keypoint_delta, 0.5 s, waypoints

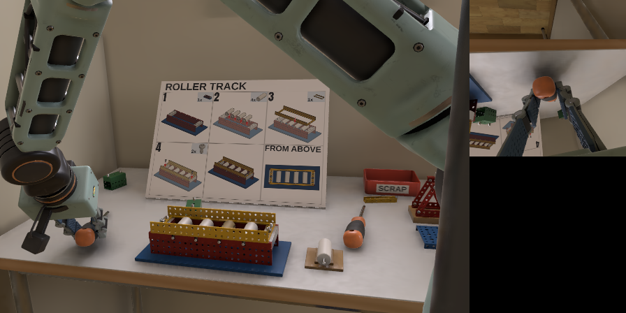R -275 311 686, -6 70 71, -100 1 -10, 31. Base. Camera 347, -1 26 97, 100 3 0

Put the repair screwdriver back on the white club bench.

R500513500492500497510500499 B500500500
